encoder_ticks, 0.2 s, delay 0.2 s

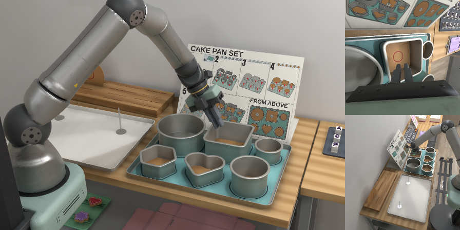R joints 44 44 22 100 -67 45 24, 513 -360 947, -1 -50 -87, -2 -87 50, 9. Torso joints 588. Base. Camera -776 -733 1736, 81 33 -49, 36 -93 -3
2546,2545,2298,3180,1287,2565,2320,9,588,0,0,2048

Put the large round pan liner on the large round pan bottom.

2615,2511,2379,3162,1396,2605,2198,16,588,0,0,2048
